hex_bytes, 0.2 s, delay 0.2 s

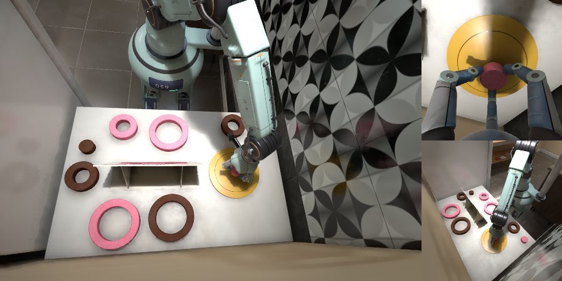R 222 747 221, 0 100 0, 100 0 5, 43, tips 0 -26 146, 27 16 146, -27 17 146. Base. Camera 792, 15 91 40, 99 -17 0

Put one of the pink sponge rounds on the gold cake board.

7F67FE84B800800800CBD800800800800800800800800800800800800
